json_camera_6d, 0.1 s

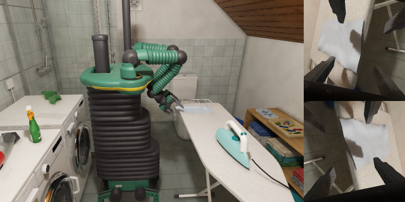R 196 78 1474, 75 51 43, 64 -72 -25, 88. L 189 39 1566, 77 62 17, -64 72 25, 88. Base. Camera 1524, 0 -92 -38
{"right": {"position": [0.196, 0.078, 1.474], "rotation": [-0.179, -0.462, 0.868, 0.641, -0.725, -0.253], "gripper": 0.088}, "left": {"position": [0.189, 0.039, 1.566], "rotation": [-0.034, 0.303, -0.952, -0.643, 0.723, 0.253], "gripper": 0.088}, "base": [0.000, 0.000, 0.000]}

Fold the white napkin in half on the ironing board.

{"right": {"position": [0.204, 0.083, 1.476], "rotation": [-0.176, -0.458, 0.871, 0.645, -0.723, -0.249], "gripper": 0.088}, "left": {"position": [0.195, 0.044, 1.568], "rotation": [-0.035, 0.303, -0.952, -0.645, 0.721, 0.253], "gripper": 0.088}, "base": [0.000, 0.000, 0.000]}
